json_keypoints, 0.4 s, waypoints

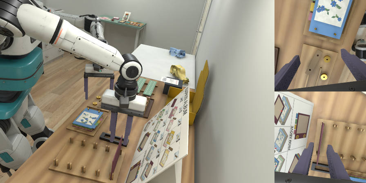R 500 -428 147, 0 0 -100, -96 29 0, 34. L 422 -46 78, 3 1 -100, -100 -4 -3, 106. Base. Camera 426 -960 620, 18 86 -47, 98 -12 14
{"right": {"points": [500.1, -427.9, 267.0, 525.5, -435.6, 146.9, 473.9, -420.2, 147.1]}, "left": {"points": [418.3, -46.6, 198.1, 359.3, -48.3, 76.2, 484.7, -43.4, 80.1]}, "base": [0.0, 0.0, 0.000]}

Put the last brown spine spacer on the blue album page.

{"right": {"points": [500.3, -428.0, 266.5, 525.6, -435.8, 146.4, 474.0, -420.4, 146.6]}, "left": {"points": [431.8, -26.9, 193.3, 384.2, -53.6, 69.3, 491.6, 11.2, 77.8]}, "base": [-0.2, 0.0, 0.000]}
